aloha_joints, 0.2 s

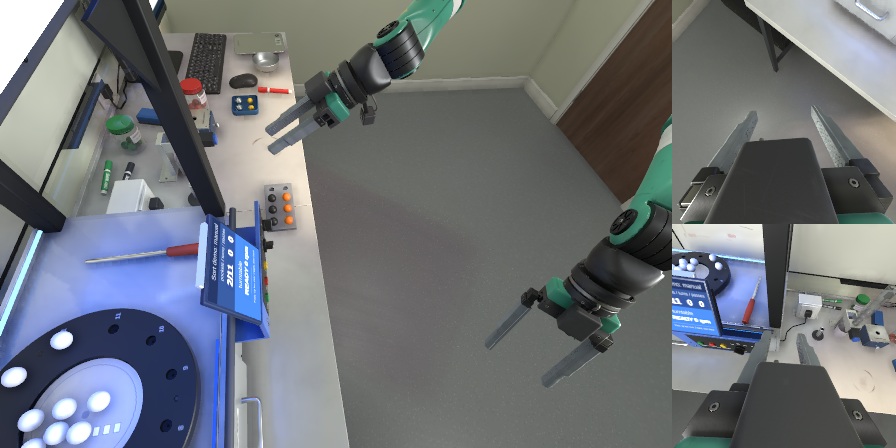R joints -3 -22 102 -50 -49 69, 287 -324 379, 60 -55 -59, -67 -74 0, 38. L joints 0 -6 78 0 -43 -1, 329 200 264, 48 0 -88, 0 -100 0, 80. Torso joints 613. Base. Camera 590 -6 760, -48 -27 -83, -58 81 7
[0.003, -0.109, 1.357, 0.007, -0.747, -0.009, 1.00, -0.055, -0.388, 1.785, -0.874, -0.852, 1.208, 0.47, 0.613, 0.000, 0.000, 0.000]

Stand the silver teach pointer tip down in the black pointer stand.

[0.003, -0.109, 1.357, 0.002, -0.747, -0.005, 1.00, -0.056, -0.390, 1.786, -0.872, -0.850, 1.208, 0.47, 0.613, 0.005, -0.013, 0.095]
